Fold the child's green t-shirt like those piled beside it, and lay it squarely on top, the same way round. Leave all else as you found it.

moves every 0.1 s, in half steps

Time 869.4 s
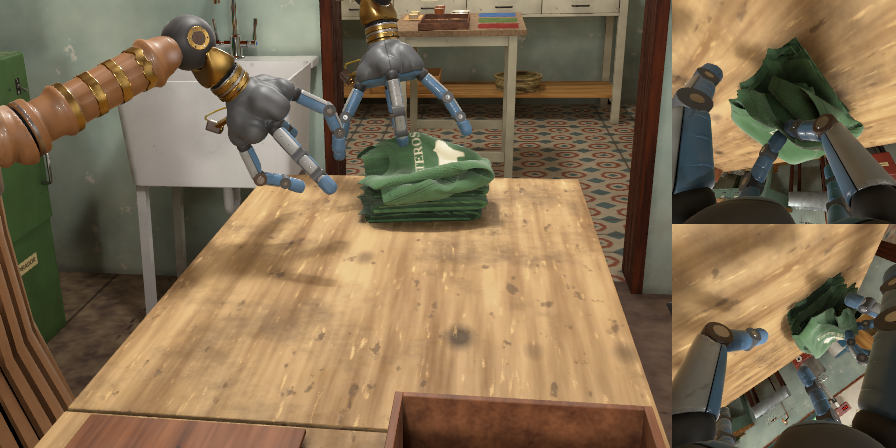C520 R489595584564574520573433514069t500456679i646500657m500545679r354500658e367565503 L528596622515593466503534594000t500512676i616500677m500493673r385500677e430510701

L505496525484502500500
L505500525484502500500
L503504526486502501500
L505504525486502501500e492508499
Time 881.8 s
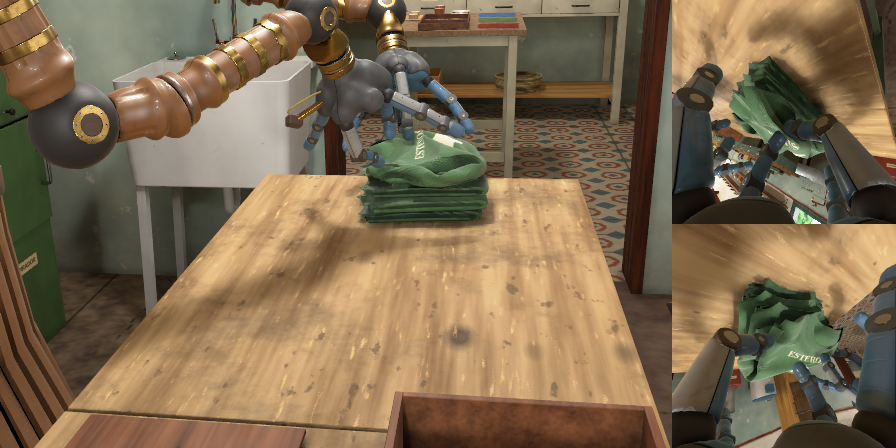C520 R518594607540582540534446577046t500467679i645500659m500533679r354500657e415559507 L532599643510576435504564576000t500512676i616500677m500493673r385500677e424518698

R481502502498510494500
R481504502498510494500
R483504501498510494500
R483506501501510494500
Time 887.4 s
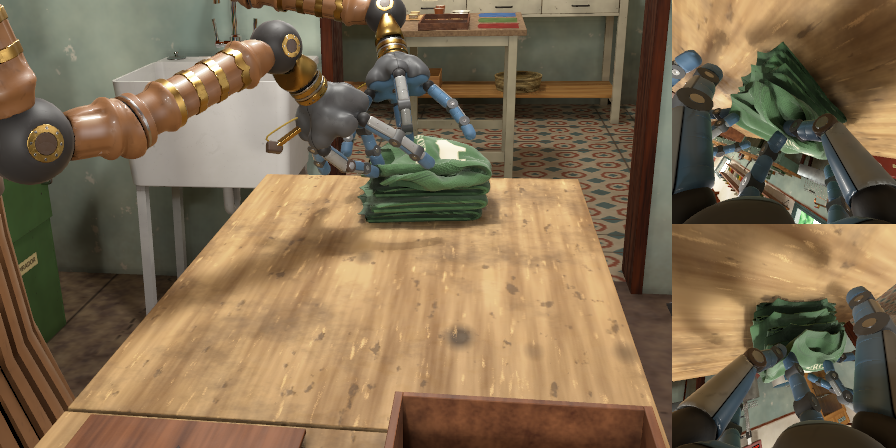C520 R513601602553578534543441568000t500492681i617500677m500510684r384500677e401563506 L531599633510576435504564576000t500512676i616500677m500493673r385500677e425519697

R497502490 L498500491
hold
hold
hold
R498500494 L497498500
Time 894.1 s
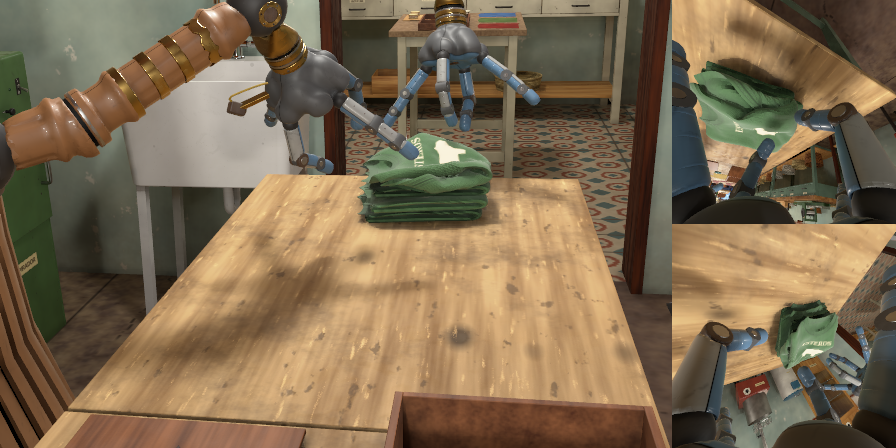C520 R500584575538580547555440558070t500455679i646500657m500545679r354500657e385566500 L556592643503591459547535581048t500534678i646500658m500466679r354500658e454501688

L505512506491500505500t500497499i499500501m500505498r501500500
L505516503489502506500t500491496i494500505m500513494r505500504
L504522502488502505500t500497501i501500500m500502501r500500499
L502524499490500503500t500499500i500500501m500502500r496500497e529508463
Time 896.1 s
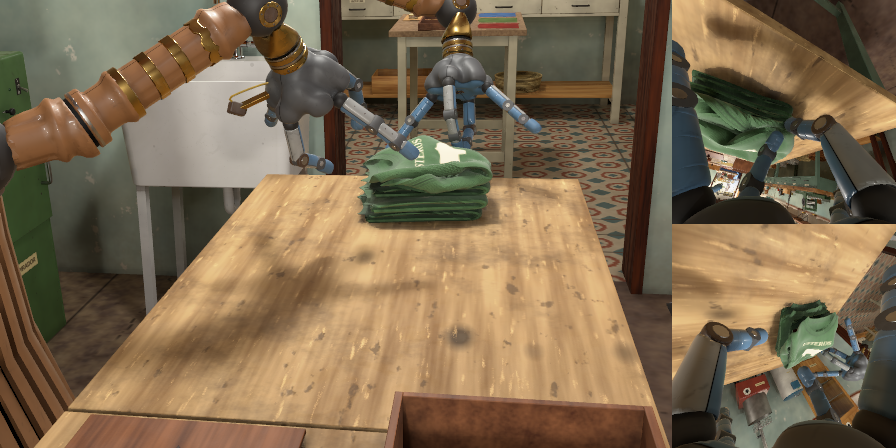C520 R500584575538580547555440558070t500455679i646500657m500545679r354500657e385566500 L558605644498586449546547576009t500514679i646500657m500486680r356500659e461507675

L499498498t500494499m500506499
Lt500494499m500507499
Lt500493499m500509500
Lt500493499m500504498
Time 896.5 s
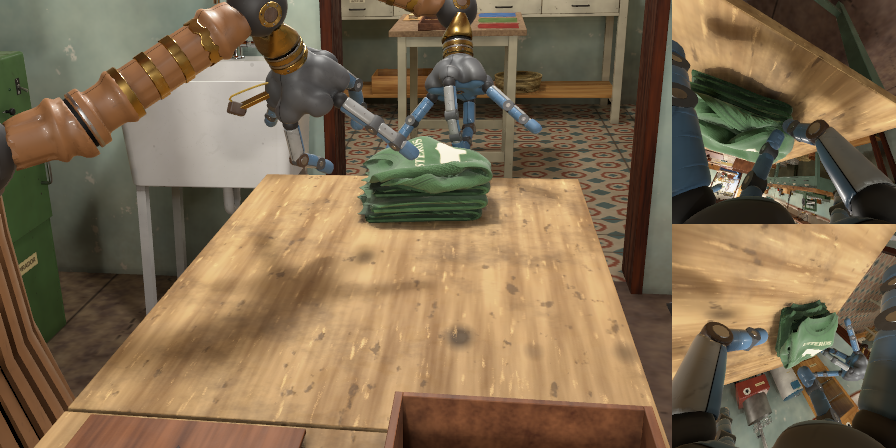C520 R500584575538580547555440558070t500455679i646500657m500545679r354500657e385566500 L558605644498586449546547576004t500511680i646500657m500487681r356500659e462507675

Lt500487493i497500502m500520488r500500499
Lt500478486i494500505m500536478r503500503
Lt500472479i492500506m500548467r506500505
L497496497i492500506r507500506
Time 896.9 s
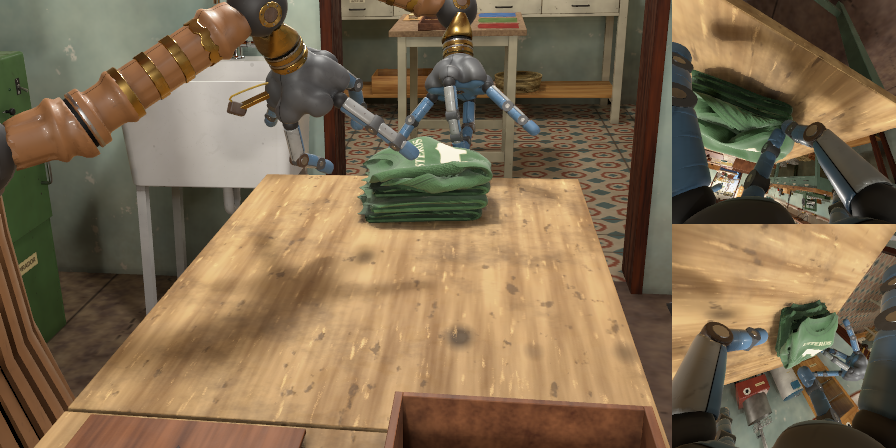C520 R500584575538580547555440558070t500455679i646500657m500545679r354500657e385566500 L558605644498586449546547576000t500509680i642500661m500490682r359500662e462507675

L502496496502500499500i492500506r508500506
L506494495503500497500i492500505r507500505
L511492494504500499500i492500505r504500503
L511492494506498498500i492500505r501500501
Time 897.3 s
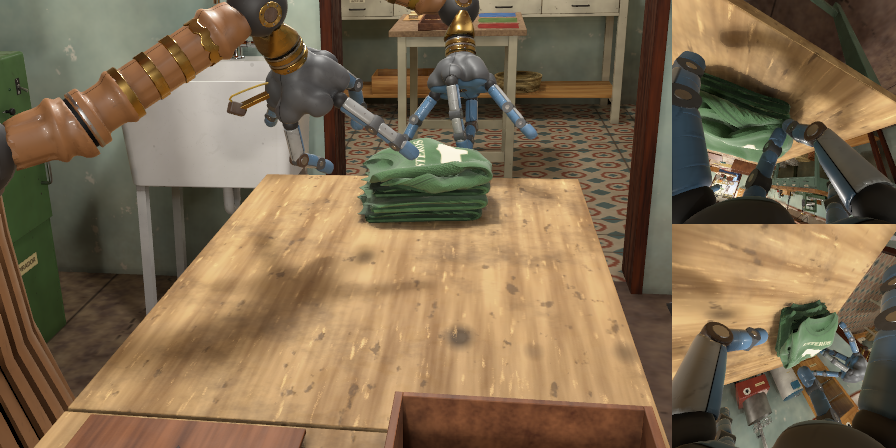C520 R500584575538580547555440558070t500455679i646500657m500545679r354500657e385566500 L560605644498587450546545576000t500510681i631500668m500492682r371500671e463506674

L509492492505498496500i492500505
L508494494505500496500i492500504
L509494492505500496500i492500504
L510496490505498496500i493500504
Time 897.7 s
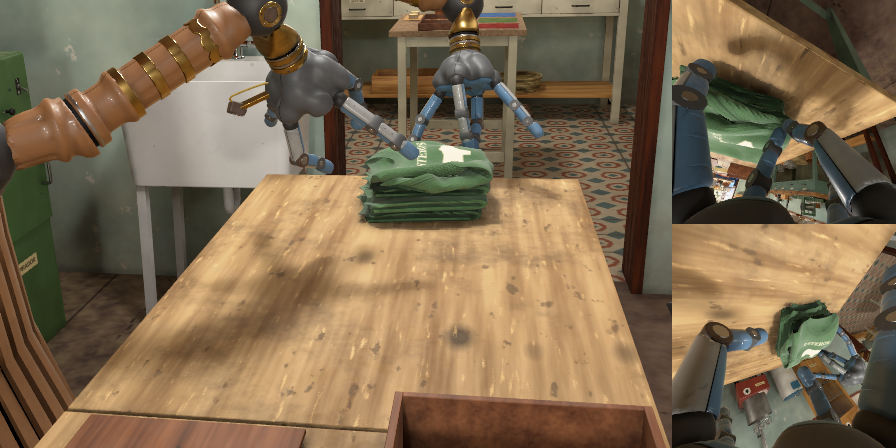C520 R500584575538580547555440558070t500455679i646500657m500545679r354500657e385566500 L562604643501588453546541578000t500510681i621500674m500492682r371500671e463505674

L510498490505498496500
L506500492505500496500t500469478i496500502
L505500493i498500501
L502500493502500499500
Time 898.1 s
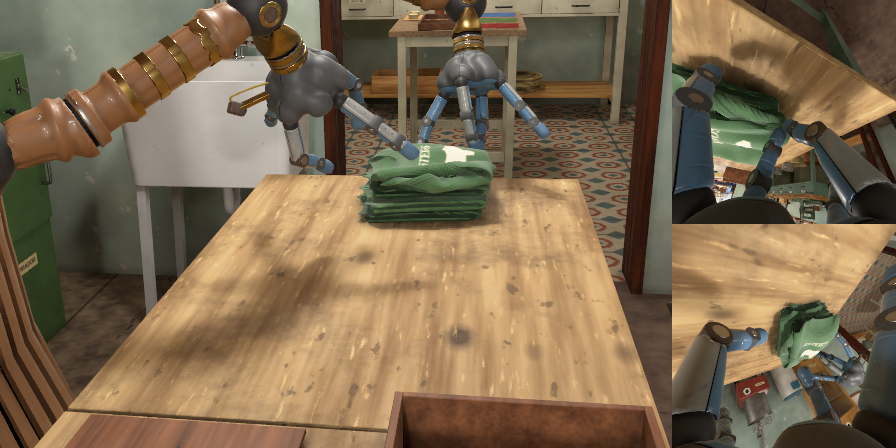C520 R500584575538580547555440558070t500455679i646500657m500545679r354500657e385566500 L564604641503589455547538580000t500510681i616500677m500492682r371500671e464505673

L499498496
hold
hold
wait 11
L495498497
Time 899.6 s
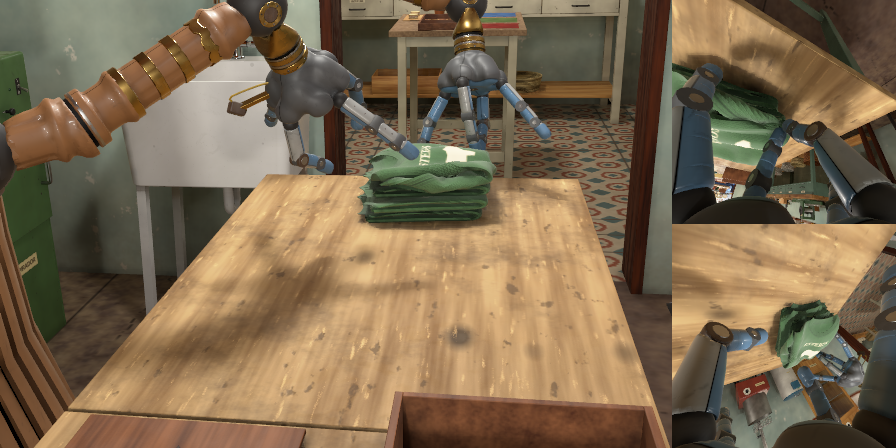C520 R500584575538580547555440558070t500455679i646500657m500545679r354500657e385566500 L565604641503590456547538580000t500510681i616500677m500492682r371500671e464505673

L493498498t500472481i504500498m500539471r498500499
L492498499t500483489i516500492m500523484r492500494
L494494499t500499496i522500487m500501494r486500489
L496492498t500498498i523500484m500500497r487500489
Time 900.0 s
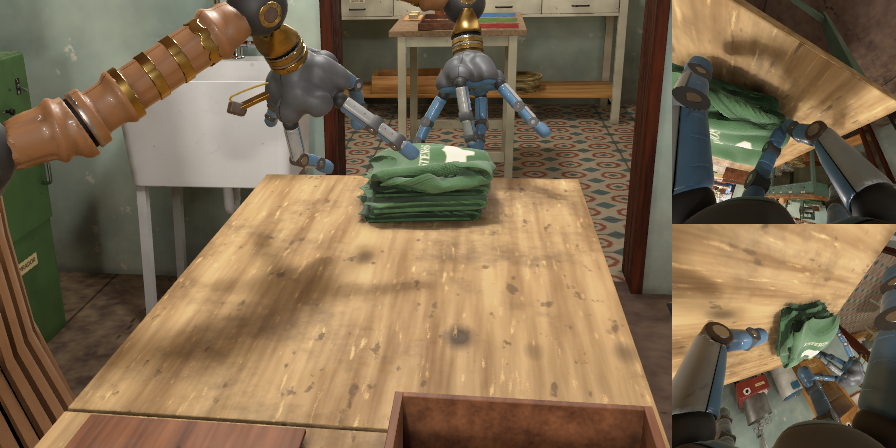C520 R500584575538580547555440558070t500455679i646500657m500545679r354500657e385566500 L564604641503590456547538580000t500510680i630500670m500490681r365500667e463505674

L497490497t500504499i514500490m500495497
L499486498t500503500i509500492m500498498r495500496e506488498
L498478501t500509500m500492498r495500496
L497472505t500503500m500497500
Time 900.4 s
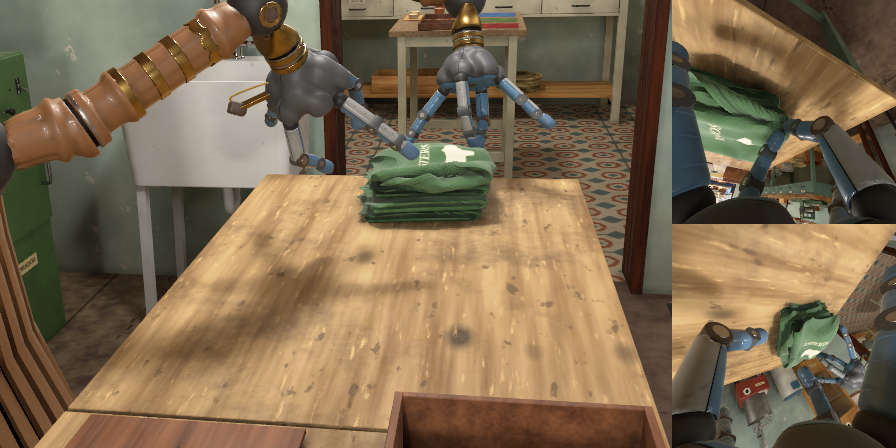C520 R500584575538580547555440558070t500455679i646500657m500545679r354500657e385566500 L564602641503590456547538580005t500513679i644500659m500487678r359500662e463503676

L491468505t500507500m500493501r496500496
L487462506t500504500m500496501
L481456508t500508500m500491501
L478452508501498502500t500502500m500497500
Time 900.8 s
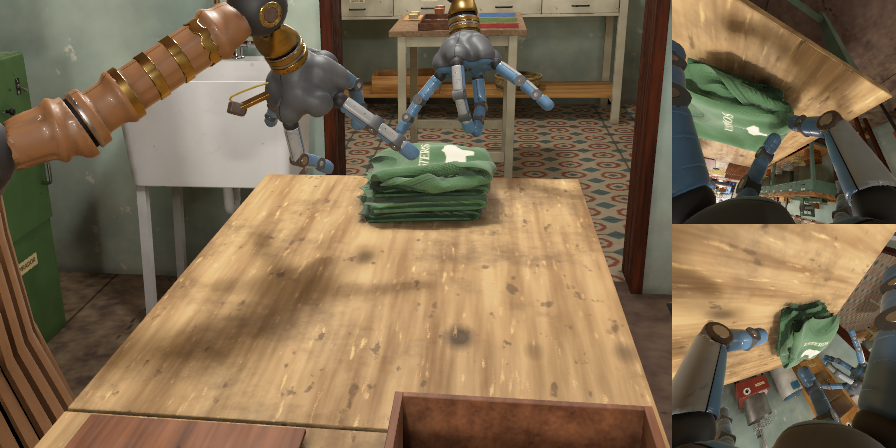C520 R500584575538580547555440558070t500455679i646500657m500545679r354500657e385566500 L562594643503590456547538580022t500521679i646500657m500480679r355500658e459501683

L475458508501490504500t500506500m500493500e481480534
L474462506501482507500t500503500m500497500
L475464508502478509500t500508500m500492500
L475466508503478510500t500503500m500497500
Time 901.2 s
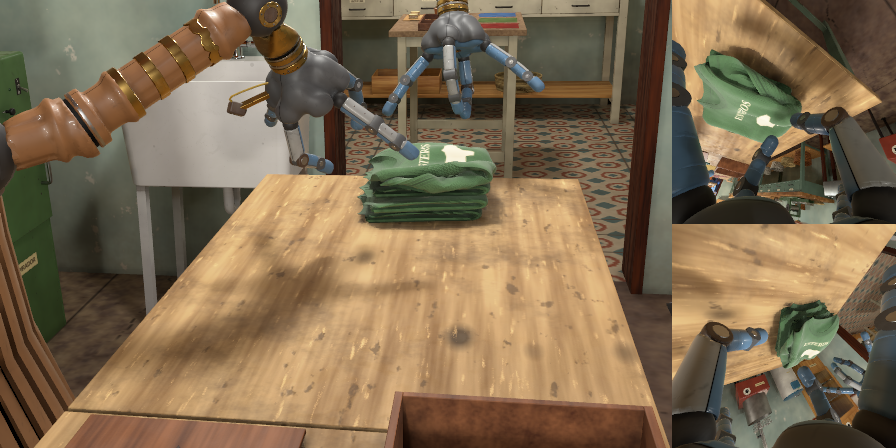C520 R500584575538580547555440558070t500455679i646500657m500545679r354500657e385566500 L557586645505591458535538586034t500527679i646500657m500473678r354500658e453497692

L474468509503476510500t500507500m500493500
L472470510502476509500t500503500m500496500
L471474509502478509500t500507500m500492500
L469476507503478510500t500503500m500496500e485484520
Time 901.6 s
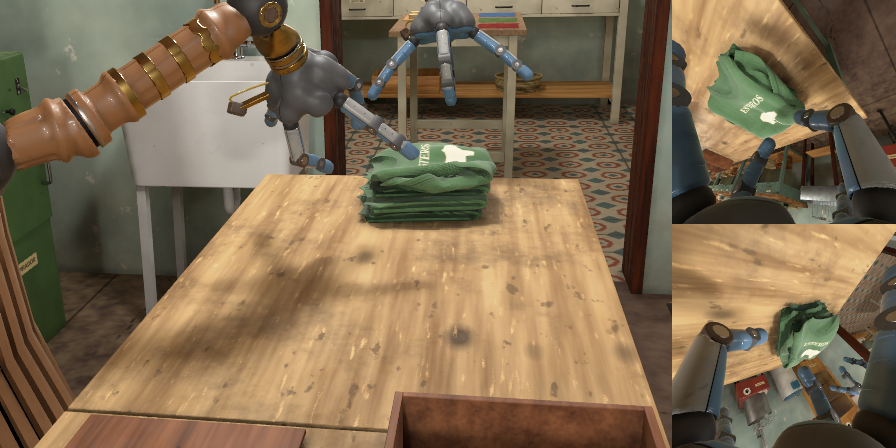C520 R500584575538580547555440558070t500455679i646500657m500545679r354500657e385566500 L551580648506592461516537591047t500534679i646500657m500467678r354500658e447494698

L469480507502478512500t500507500m500492500e484484518
L470484504502480509500t500503500m500497500e484490516
L473492502502482509500t500507500m500492500e486494511
L476494499501482507500t500506500
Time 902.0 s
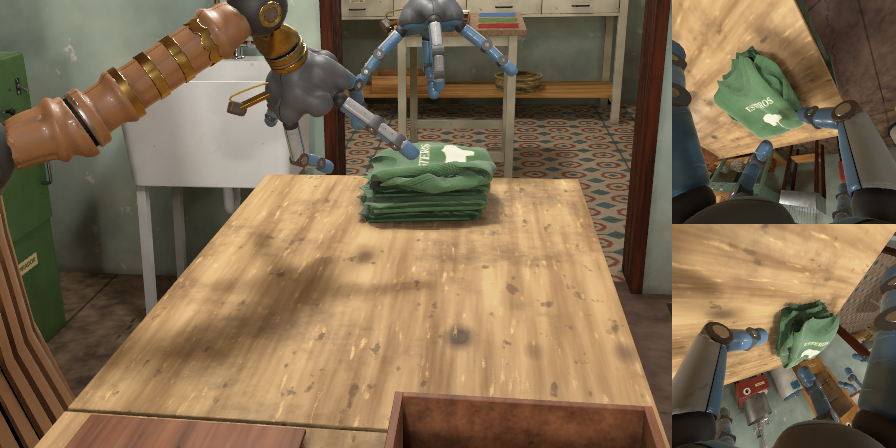C520 R500584575538580547555440558070t500455679i646500657m500545679r354500657e385566500 L545577649506593464498536593060t500540679i646500657m500460678r354500658e443491703

L479494499502484506500
L482494500502488506500
hold
hold
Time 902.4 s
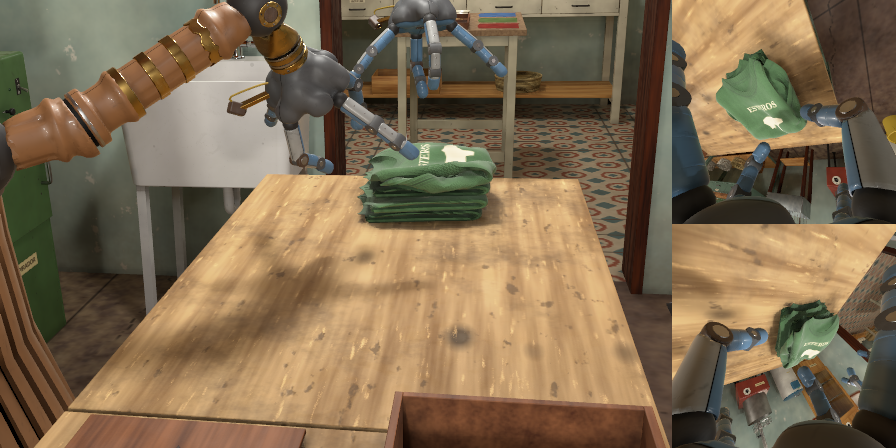C520 R500584575538580547555440558070t500455679i646500657m500545679r354500657e385566500 L542576650505594466488535593069t500545679i646500657m500456678r354500658e440491705

L497498497
hold
L496498498
L494500499497500500500
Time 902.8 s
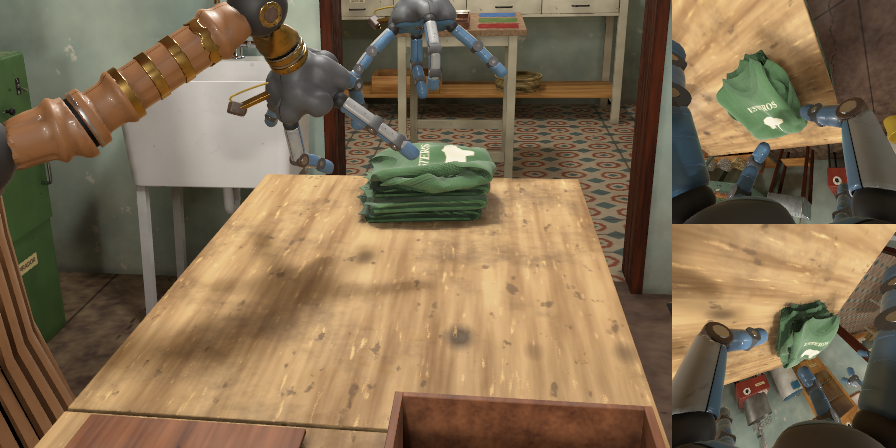C520 R500584575538580547555440558070t500455679i646500657m500545679r354500657e385566500 L542576650505594466488535593070t500545679i646500657m500456678r354500658e440491705

L491502502493502498500
L488506505492504496500
L487508503490504498500
L486512501487504497500
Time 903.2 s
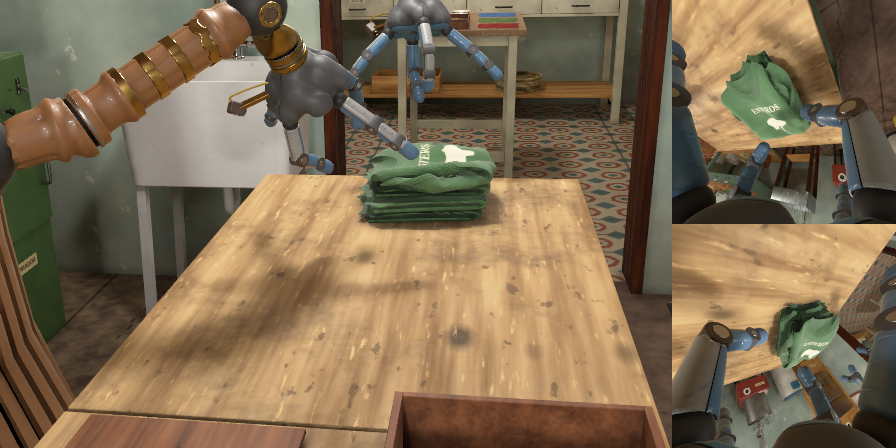C520 R500584575538580547555440558070t500455679i646500657m500545679r354500657e385566500 L540578650506591459491542590070t500545679i646500657m500455678r354500658e437494706

L484516503487506497500
L483522504487506497500
L484524503486504496500
L486526501486506496500e488528492
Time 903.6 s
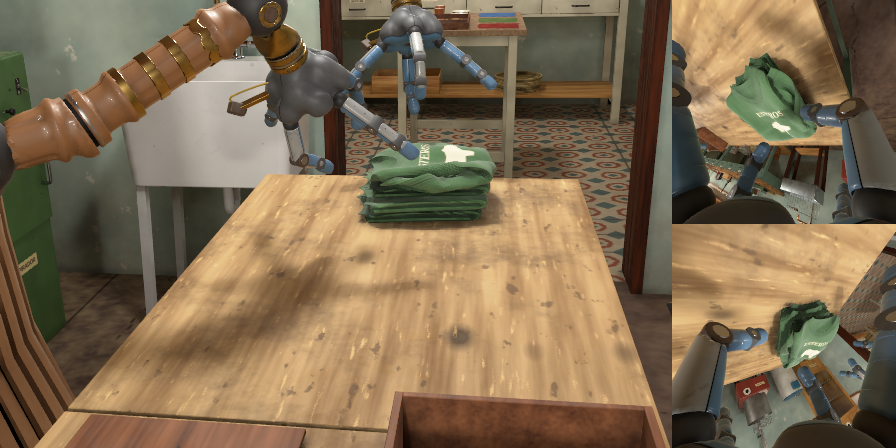C520 R500584575538580547555440558070t500455679i646500657m500545679r354500657e385566500 L537584651506586449496551586070t500545679i646500657m500455678r354500658e432501705

L487528500486506496500
L487530500486506496500
L487532500486506496500
L487536497487504497500
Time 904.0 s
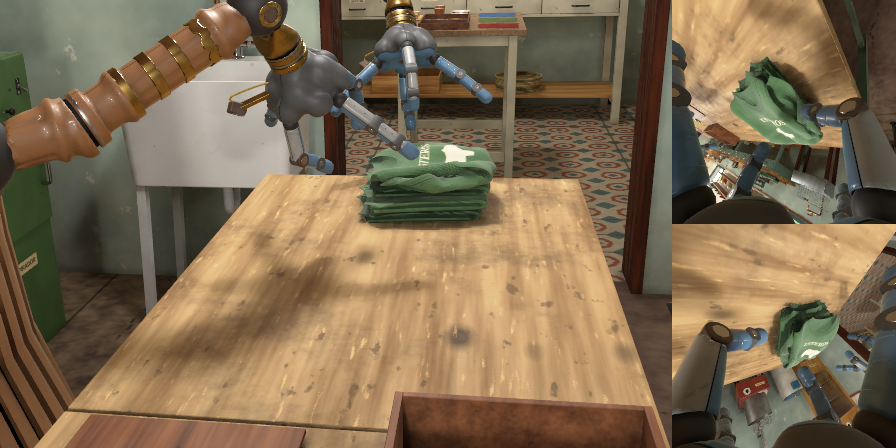C520 R500584575538580547555440558070t500455679i646500657m500545679r354500657e385566500 L534591651506580440502560580070t500545679i646500657m500455678r354500658e429508702

L486542493487504497500
L488542492487504497500e505528478
L490538490490504498500
L492530491493502498500
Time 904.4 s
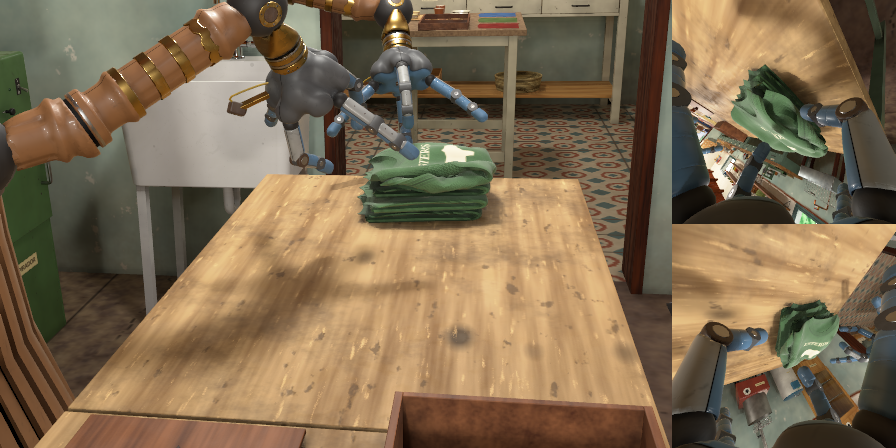C520 R500584575538580547555440558070t500455679i646500657m500545679r354500657e385566500 L532600650505574433505567574070t500545679i646500657m500455678r354500658e429515698

L494522484496502498500
L496512480
L498508478
L499504486
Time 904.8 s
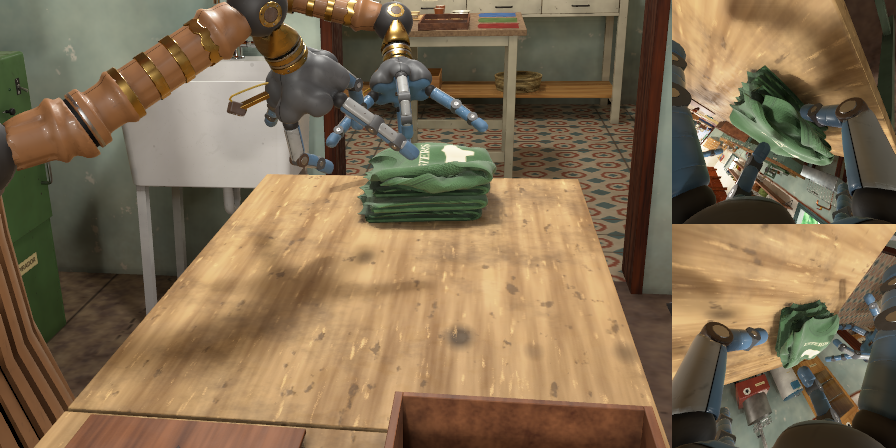C520 R500584575538580547555440558070t500455679i646500657m500545679r354500657e385566500 L532603646505573432506568573070t500545679i646500657m500455678r354500658e429518695

hold
hold
L499496498
hold
hold
L499496498
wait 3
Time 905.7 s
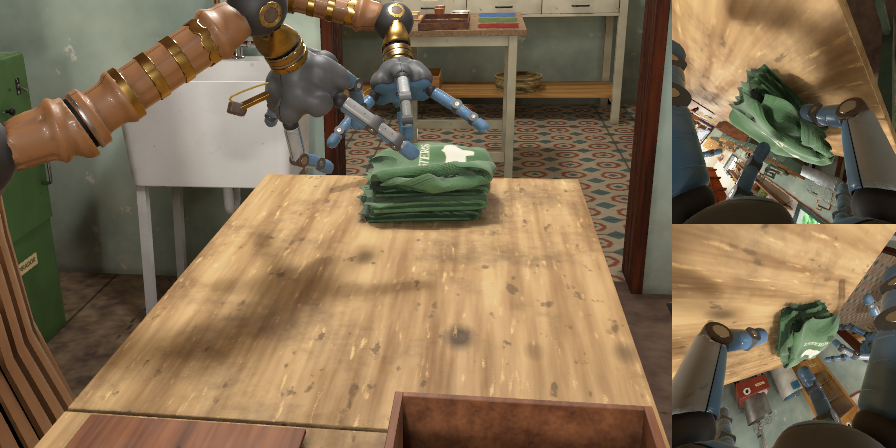C520 R500584575538580547555440558070t500455679i646500657m500545679r354500657e385566500 L532603646505573432506568573070t500545679i646500657m500455678r354500658e430518695

L498496491
L497496487
L496496483
L496496483
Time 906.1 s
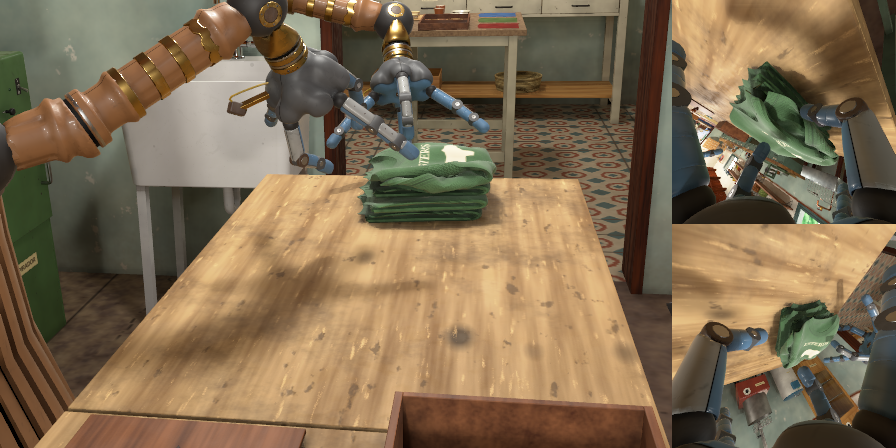C520 R500584575538580547555440558070t500455679i646500657m500545679r354500657e385566500 L532603643505573432506568573070t500545679i646500657m500455678r354500658e429518695

L498496481
L499496480
L498492478e507496496
L498488478e506494501
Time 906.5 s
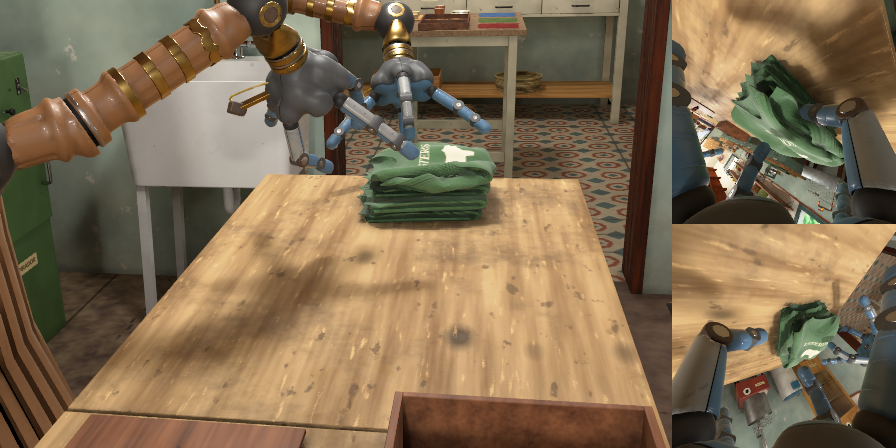C520 R500584575538580547555440558070t500455679i646500657m500545679r354500657e385566500 L532602639505573432506568573070t500545679i646500657m500455678r354500658e429519695

L496486480e503498500
L495486481e502500499
L496488480t500499500e503500497
L496490480e506500498
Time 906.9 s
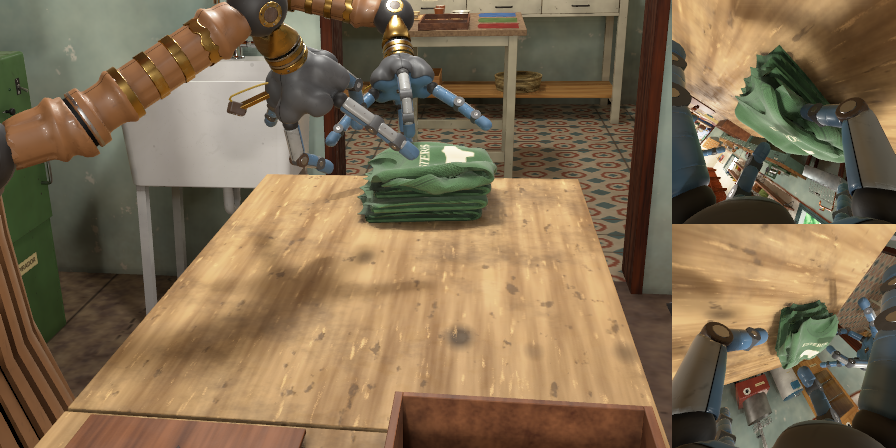C520 R500584575538580547555440558070t500455679i646500657m500545679r354500657e385566500 L532600636505573432506568573070t500545679i646500657m500455678r354500658e429518695

L498492481
L500492484
L500494484
L499496486
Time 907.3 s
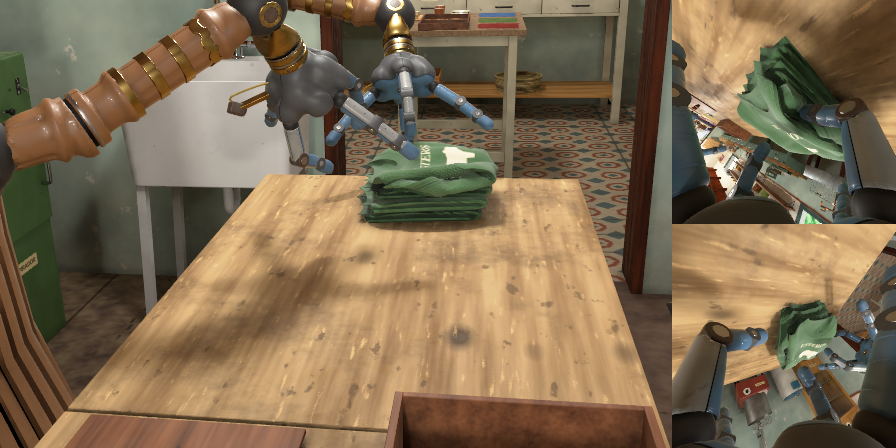C520 R500584575538580547555440558070t500455679i646500657m500545679r354500657e385566500 L532599632505573432506568573069t500544679i646500657m500455678r354500658e429518695

L497496490
hold
hold
hold
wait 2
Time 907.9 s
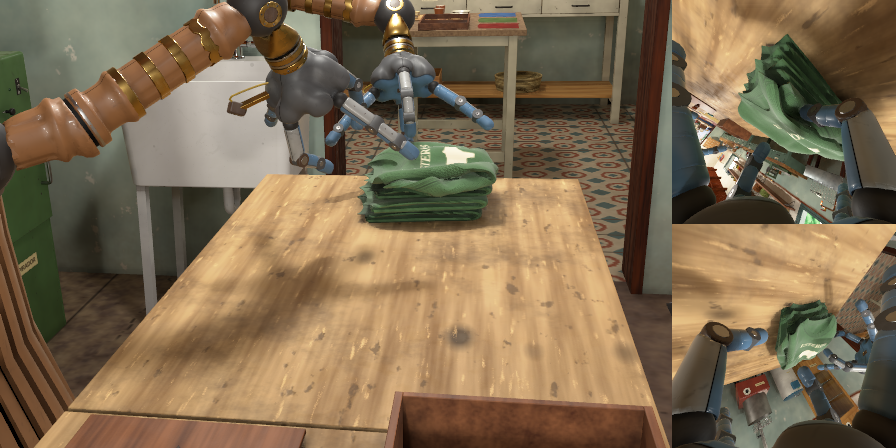C520 R500584575538580547555440558070t500455679i646500657m500545679r354500657e385566500 L532598631505573432506568573069t500544679i646500657m500455678r354500658e429518695

L497500500
hold
hold
hold
L499498508
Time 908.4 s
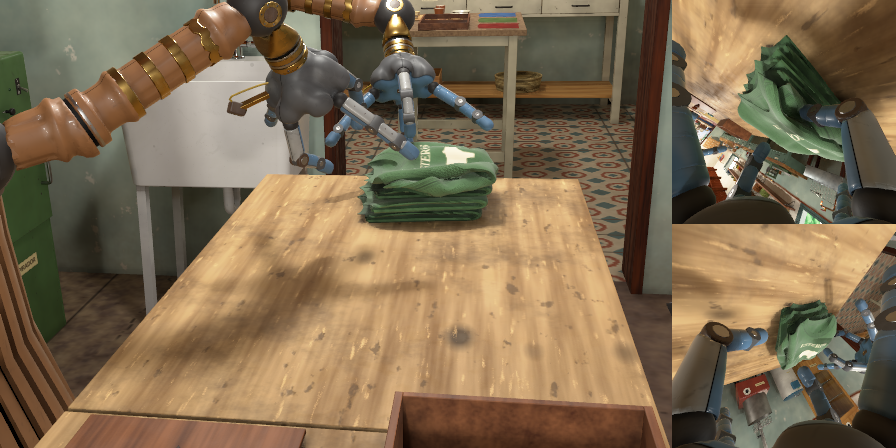C520 R500584575538580547555440558070t500455679i646500657m500545679r354500657e385566500 L532599631505573432506568573069t500544679i646500657m500455678r354500658e429519695

L499498521
L499496527
L499494530
L498488533503500500500e505484509
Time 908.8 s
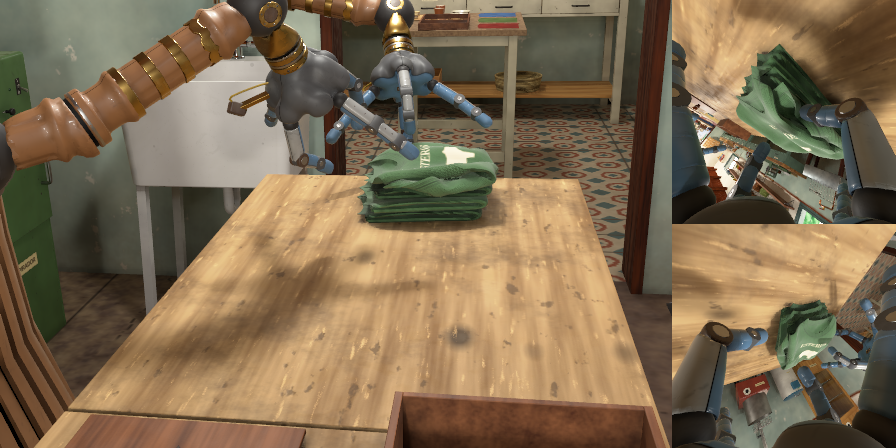C520 R500584575538580547555440558070t500455679i646500657m500545679r354500657e385566500 L532598636505573432506568573069t500544679i646500657m500455678r354500658e429518696

L501480533504500499500e507476515
L503472529507500499500
L504468520508500501500
L502478509506500501500
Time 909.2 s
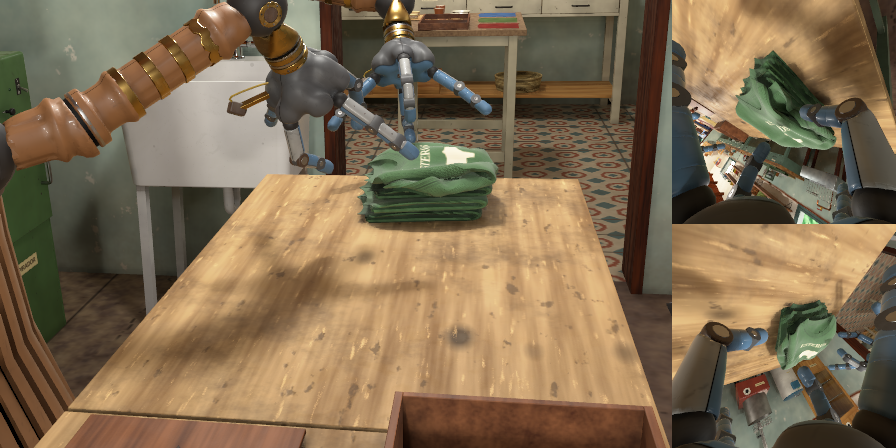C520 R500584575538580547555440558070t500455679i646500657m500545679r354500657e385566500 L533593644505576435506564576069t500544679i646500657m500455678r354500658e429513700

L498492501
hold
hold
L501484502508498501500
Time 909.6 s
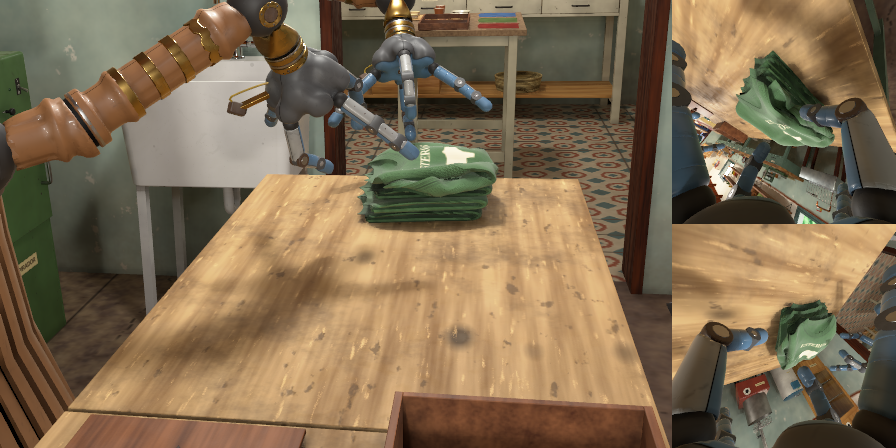C520 R500584575538580547555440558070t500455679i646500657m500545679r354500657e385566500 L533593644505577436506564577069t500544679i646500657m500455678r354500658e429512700

L504472502514496501500
L506466501517496502500
L507468499517496502500
L509470498515498503500
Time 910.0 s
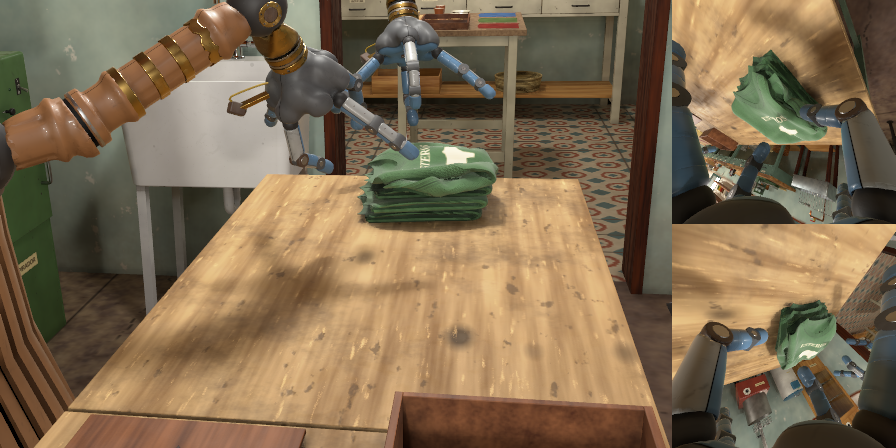C520 R500584575538580547555440558070t500455679i646500657m500545679r354500657e385566500 L535586646506585447502553585069t500544679i646500657m500455678r354500658e431505703

L509470498515498503500e528462506
L512470498515498503500e529458504
L513470497515496503500
L513472497515496503500
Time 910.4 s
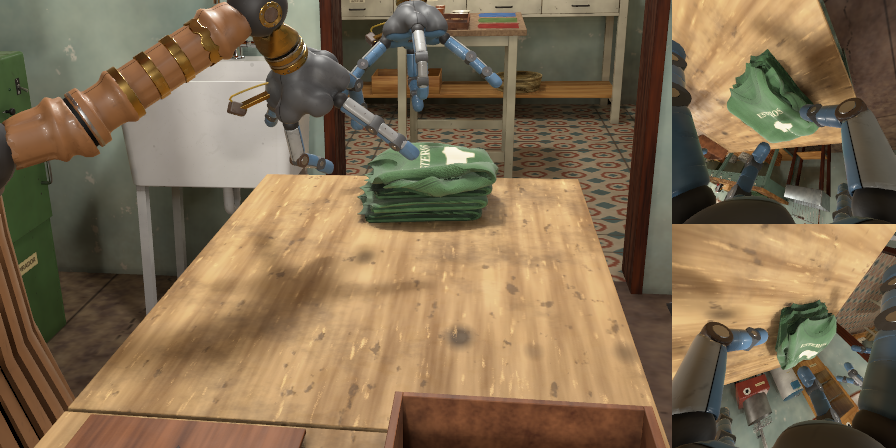C520 R500584575538580547555440558070t500455679i646500657m500545679r354500657e385565500 L538580646505590457499543590069t500544679i646500657m500455678r354500658e436497705

L512476495514498501500
L510478497511498501500
L510478497511498501500
L509480495511498501500
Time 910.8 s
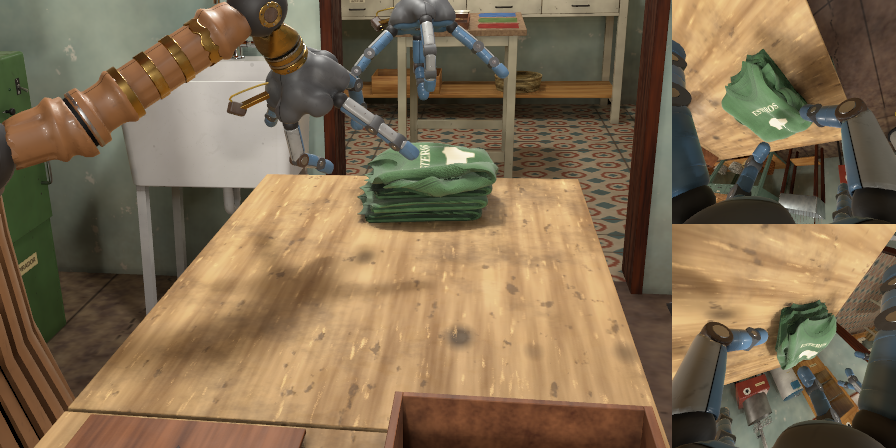C520 R500584575538580547555440558070t500455679i646500657m500545679r354500657e385565500 L541576646504594465497535594069t500544679i646500657m500455678r354500658e441491704

L506484495508498501500
L503490497506500501500
hold
hold
hold
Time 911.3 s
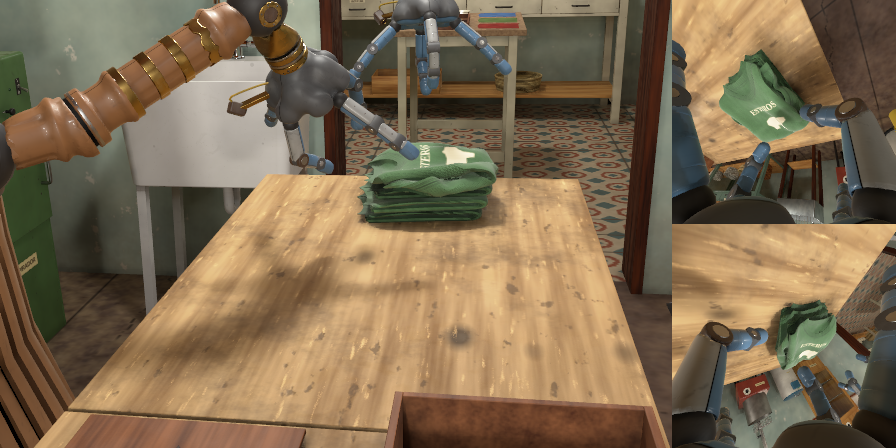C520 R500584575538580547555440558070t500455679i646500657m500545679r354500657e385565500 L542575646504595469496531595069t500544679i646500657m500455678r354500658e443488704

L496500498501494502500t500503500m500497500
L497500497504488505500t500504500
L498502494505484506500t500505500m500495500
L499504493505482506500e515492493
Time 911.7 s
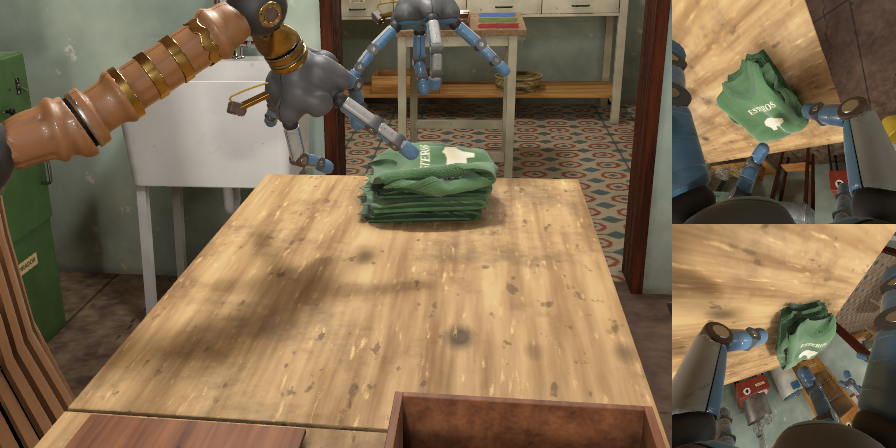C520 R500584575538580547555440558070t500455679i646500657m500545679r354500657e385565500 L542575646503596471488529595076t500548679i646500657m500452678r354500658e444488703

L499504493505482506500t500506500m500494500
L501502492505480506500t500503500m500497500
L498504488505478509500t500507500m500492500
L497506487505476509500t500503500m500497500
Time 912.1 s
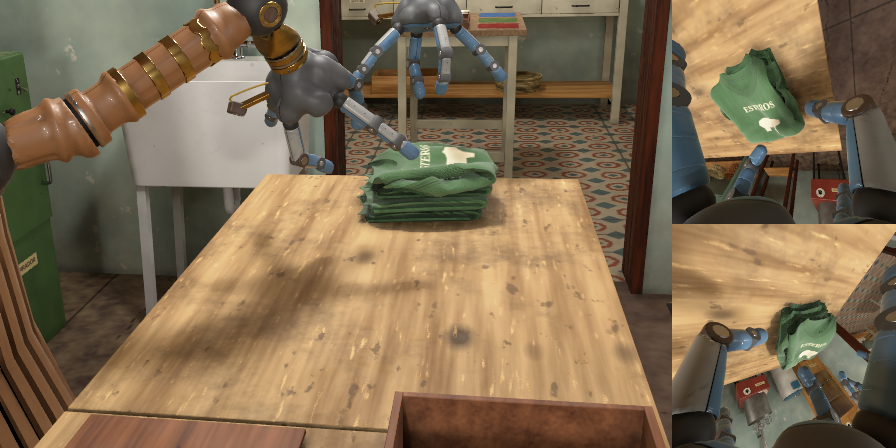C520 R500584575538580547555440558070t500455679i646500657m500545679r354500657e385566500 L543577644502597475471524593088t500554679i646500657m500447679r354500658e447487702

L499506486506476508500t500507500m500492500
L500506487506476508500t500503500m500497500
L500508484508474509500t500507500m500492500e526494481
L499510483508474509500t500502500m500497500
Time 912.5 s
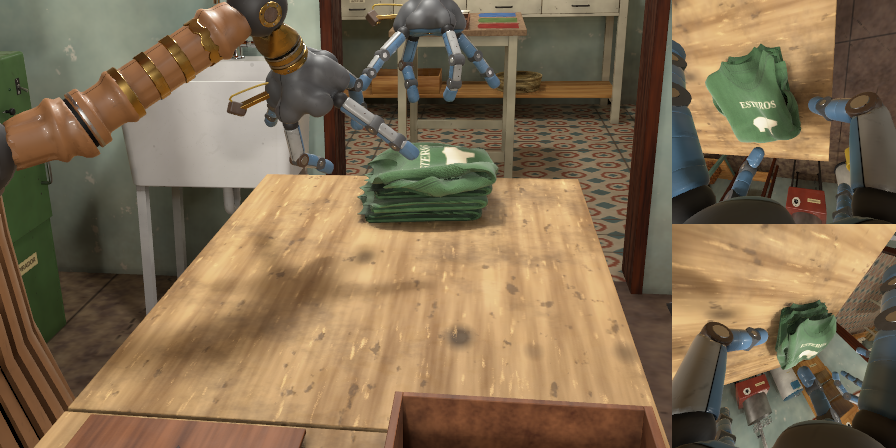C520 R500584575538580547555440558070t500455679i646500657m500545679r354500657e385566500 L543579642500598480452517586101t500561679i646500657m500440679r354500658e451486699

L500508482508472509500t500507500m500493500
L501506479506472511500t500503500m500497500
L504508476509472511500t500507500m500492500
L504510476509472511500t500502500m500497500
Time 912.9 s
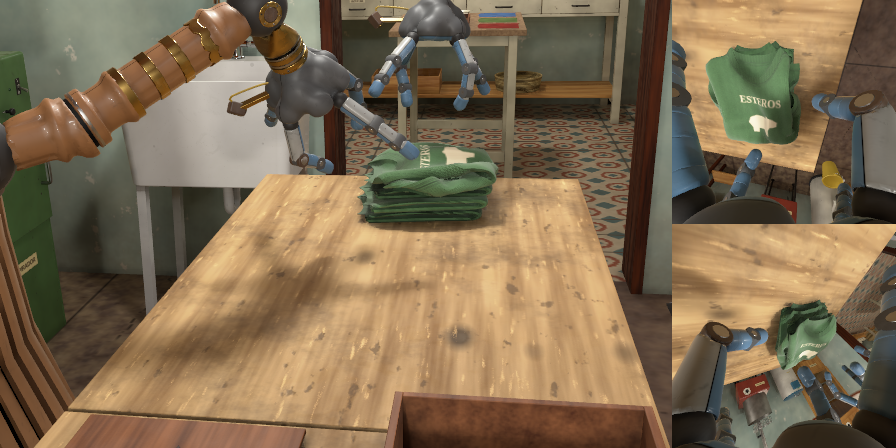C520 R500584575538580547555440558070t500455679i646500657m500545679r354500657e385566500 L543581638495599485433508574113t500567679i646500657m500434679r354500658e456487694

L504512476508472509500t500507500m500493500e531500469
L502512477508470509500t500502500m500498500
L502510477509470511500t500507500m500493500
L502510475509472511500t500502500m500497500
